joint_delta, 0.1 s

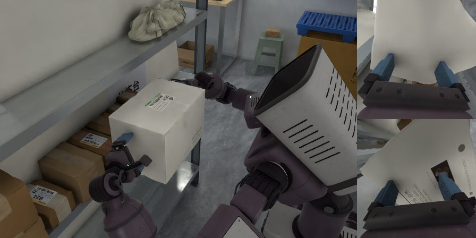R joints 116 54 -31 125 -101 41 -52, 645 60 1109, 14 99 -6, -36 0 -93, 94. L joints 57 75 43 103 -36 79 -106, 641 390 1107, 16 -99 -6, -37 0 -93, 94. Torso joints 5. Camera 171 996 1750, 38 -73 -57, -89 -46 0

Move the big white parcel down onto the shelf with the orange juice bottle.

R440493478524441475497500 L464444488562459474479500
